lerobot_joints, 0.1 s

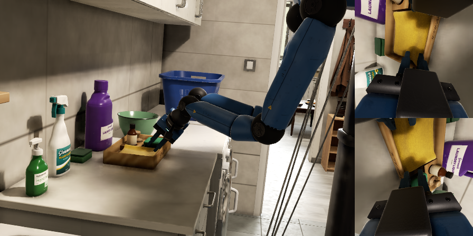R joints 0 0 104 -1 -67 -90, 568 -216 95, 60 -1 -80, 80 0 60, 22. L joints -35 13 86 -6 -59 -60, 569 -102 93, 58 -30 -76, -79 0 -61, 22. Torso joints 780. Base. Camera 252 1357 479, 16 -97 -18, -98 -17 7
{"right_j1.pos": -0.3, "right_j2.pos": -0.1, "right_j3.pos": 104.3, "right_j4.pos": -0.7, "right_j5.pos": -67.3, "right_j6.pos": -89.6, "right_grip.pos": 24, "left_j1.pos": -35.0, "left_j2.pos": 13.3, "left_j3.pos": 85.6, "left_j4.pos": -5.9, "left_j5.pos": -58.7, "left_j6.pos": -59.9, "left_grip.pos": 23, "t1.pos": 779.8, "forward.pos": 0.0, "left.pos": 0.0, "turn_left.pos": 0.0}

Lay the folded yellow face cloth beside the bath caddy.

{"right_j1.pos": -0.3, "right_j2.pos": -0.4, "right_j3.pos": 105.4, "right_j4.pos": -0.6, "right_j5.pos": -68.1, "right_j6.pos": -89.6, "right_grip.pos": 24, "left_j1.pos": -35.0, "left_j2.pos": 13.0, "left_j3.pos": 86.7, "left_j4.pos": -5.9, "left_j5.pos": -59.5, "left_j6.pos": -60.0, "left_grip.pos": 23, "t1.pos": 779.7, "forward.pos": 0.1, "left.pos": -0.2, "turn_left.pos": 0.0}
